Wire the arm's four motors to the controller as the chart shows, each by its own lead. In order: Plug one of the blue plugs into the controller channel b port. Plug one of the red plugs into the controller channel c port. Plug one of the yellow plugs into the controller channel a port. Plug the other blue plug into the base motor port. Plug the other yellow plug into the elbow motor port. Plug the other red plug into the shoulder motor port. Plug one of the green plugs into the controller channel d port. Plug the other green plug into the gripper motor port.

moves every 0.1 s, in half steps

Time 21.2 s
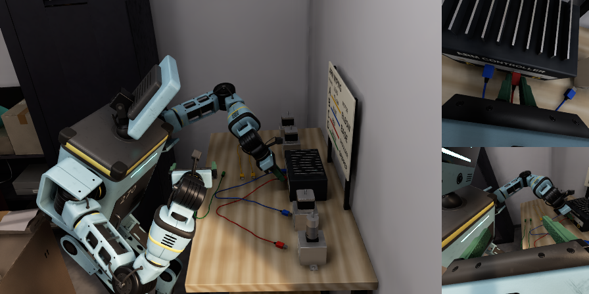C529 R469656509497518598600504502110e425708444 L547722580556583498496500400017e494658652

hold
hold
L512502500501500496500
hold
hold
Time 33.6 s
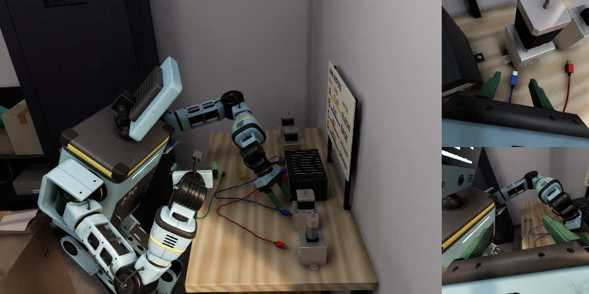C529 R469656509497518598600505502110e426708444 L543722540547581465440501420060e502660632

hold
hold
L500500500
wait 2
L502512500498500500474
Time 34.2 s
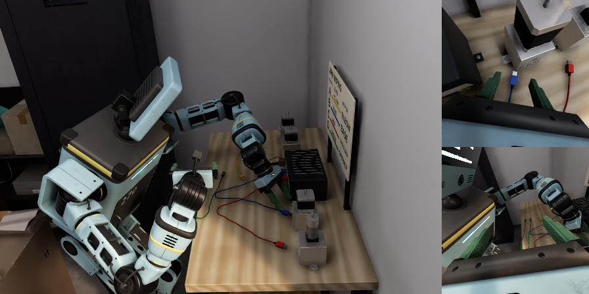C529 R469656509497518598600504502110e426708444 L543723540547581465440500420059e502660632

L502524498
L502534498
L502538498
L502534500
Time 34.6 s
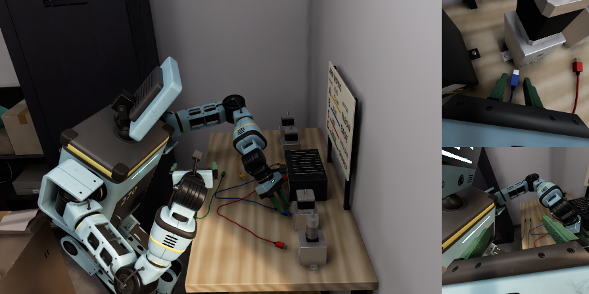C529 R469656509497518598600505502110e426708444 L543730539547581464440500420034e503664631

L500524500
L498512500
L500504500
hold
L500500500502500500466
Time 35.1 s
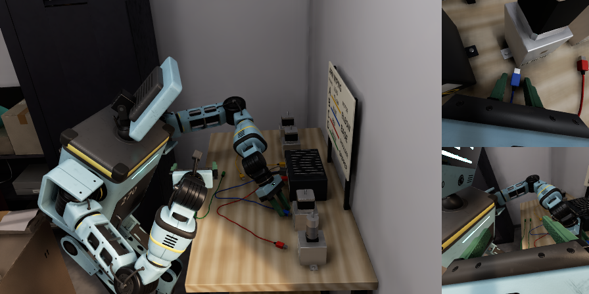C529 R469656509497518598600504502110e426708444 L543733539547581464440500420034e503666631

hold
hold
hold
hold
hold
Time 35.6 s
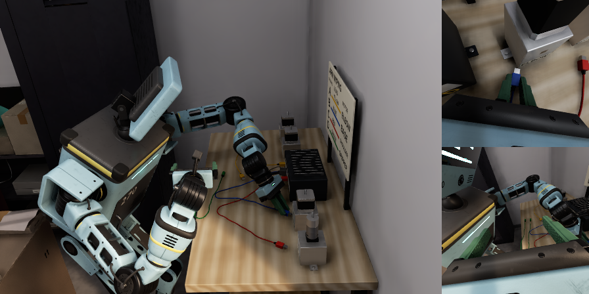C529 R469656509497518598600505502110e426708444 L543733539547581465440501420017e503666630

L496488501500498500500
L491472505500496500500e497482508
L482450511498494500500e493470515
L476438522500492502500e488462524
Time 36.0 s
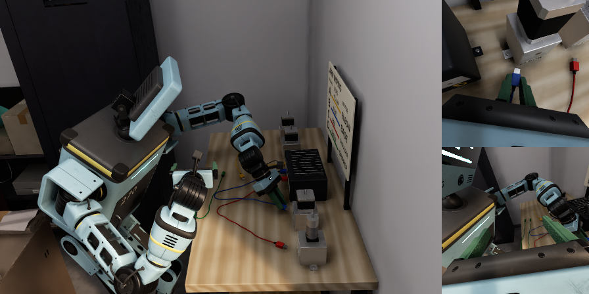C529 R469656509497518598600504502110e426708444 L541725541549580466443500418017e502662632

L472442554500490502500
L470456590500488500500
L474472615500486500500
L476488626502486500500e447508606
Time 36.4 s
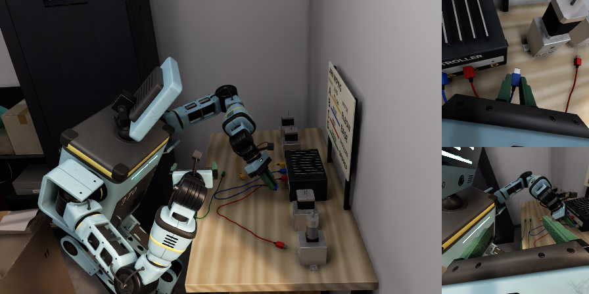C529 R469656509497518598600505502110e426708444 L535716561551581471451500413017e496659649

L476496628502486500500e437514607
L476496628500486500500e424526607
L477498630500488500500e411534604
L479498632502488500500
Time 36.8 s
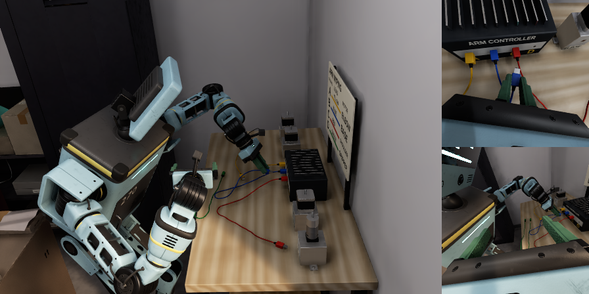C529 R469657509497518598600505502110e426708444 L529716589554580476459500409017e479664673

L481496629502486500500
L485496629502486502500
L491498632500488502500
L497500632500486500500
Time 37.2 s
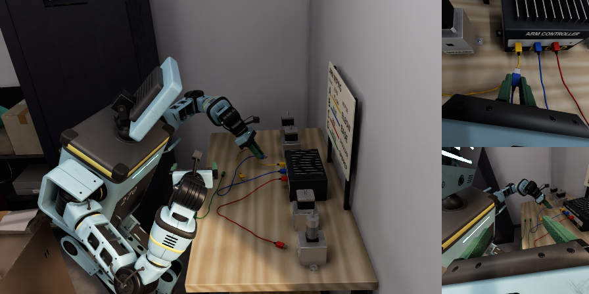C529 R469656509497518598600504502110e426708444 L527715618556581481468499405017e456675689

L503502633502486500500e403550530
L507502631502486500500e415544520
L512502628500486500500e429534512
L516502629500488500500e442528506
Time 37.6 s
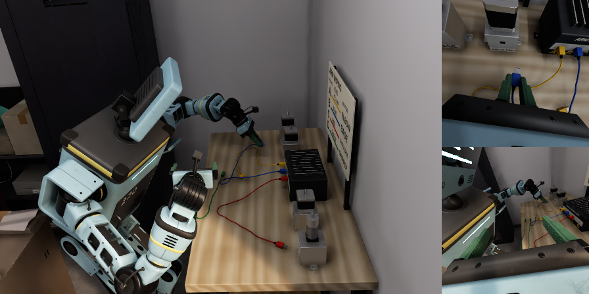C529 R469656509497518598600505502110e426708444 L529715646557581487478500402017e437685695

L518500629500488498500e457524501
L518504629502486500500e469516501
L518504627500486500500e480508500
L521504622500488500500e490504500
